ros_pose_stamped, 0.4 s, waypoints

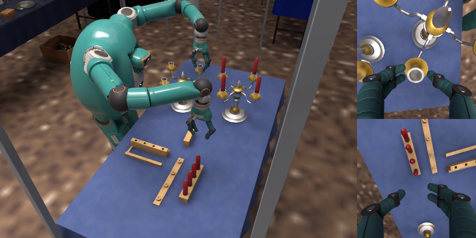R 497 -413 1001, 0 0 -100, -88 47 0, 45, tips 0 -32 145, 12 30 147, -12 30 146. L 443 138 991, 0 -2 -100, -90 44 -1, 43, tips 0 30 145, 12 -30 147, -12 -30 147. Base. Camera 550 -1329 1883, -12 74 -66, 99 14 -2
right_pose: {position: {x: 0.4971, y: -0.4134, z: 1.0012}, orientation: {x: -0.516, y: 0.857, z: -0.001, w: 0.001}}
right_gripper: {position: 0.0449}
right_thumb: {thumb_x: 0.0000, thumb_y: -0.0317, thumb_z: 0.1455}
right_index: {index_x: 0.0115, index_y: 0.0304, index_z: 0.1466}
right_middle: {middle_x: -0.0115, middle_y: 0.0303, middle_z: 0.1463}
left_pose: {position: {x: 0.4434, y: 0.1377, z: 0.9909}, orientation: {x: 0.527, y: -0.850, z: 0.010, w: 0.007}}
left_gripper: {position: 0.0435}
left_thumb: {thumb_x: 0.0000, thumb_y: 0.0304, thumb_z: 0.1452}
left_index: {index_x: 0.0115, index_y: -0.0302, index_z: 0.1466}
left_middle: {middle_x: -0.0115, middle_y: -0.0302, middle_z: 0.1468}
base: {forward: 0.0000, left: 0.0000, turn_left: 0.000}

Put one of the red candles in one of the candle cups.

right_pose: {position: {x: 0.4940, y: -0.4215, z: 0.9479}, orientation: {x: -0.584, y: 0.812, z: 0.000, w: 0.000}}
right_gripper: {position: 0.0463}
right_thumb: {thumb_x: 0.0000, thumb_y: -0.0325, thumb_z: 0.1455}
right_index: {index_x: 0.0115, index_y: 0.0307, index_z: 0.1467}
right_middle: {middle_x: -0.0115, middle_y: 0.0308, middle_z: 0.1463}
left_pose: {position: {x: 0.4461, y: 0.1473, z: 1.0383}, orientation: {x: 0.542, y: -0.840, z: 0.010, w: 0.007}}
left_gripper: {position: 0.0488}
left_thumb: {thumb_x: 0.0000, thumb_y: 0.0354, thumb_z: 0.1452}
left_index: {index_x: 0.0115, index_y: -0.0342, index_z: 0.1466}
left_middle: {middle_x: -0.0115, middle_y: -0.0342, middle_z: 0.1468}
base: {forward: -0.0001, left: -0.0002, turn_left: 0.000}
